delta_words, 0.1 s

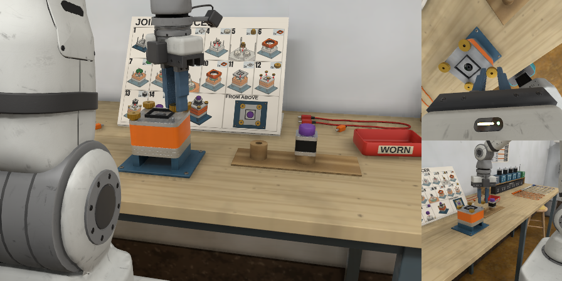R -65 194 714, 1 100 0, 65 0 -76, 23. Base. Camera 334, 0 35 94, 100 1 0

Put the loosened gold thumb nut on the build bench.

R right 8 up 3 near 3 cw 9 close 5
